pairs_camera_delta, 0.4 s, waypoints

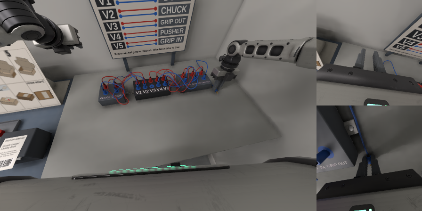R 325 -95 593, -4 68 73, 99 -10 14, 12. L -330 -238 418, -18 -28 94, 97 -20 12, 23. Base. Head -3 57. Camera 462, 0 -54 -84

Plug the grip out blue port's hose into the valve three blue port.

R: position x=-10 y=-80 z=-124 rotation rx=+5.4 ry=-0.4 rz=+0.2 grip=-11 | L: position x=+0 y=+0 z=+0 | base forward=+0 left=+0 turn_left=+0.0 | head pan=+0.1 tilt=-0.1
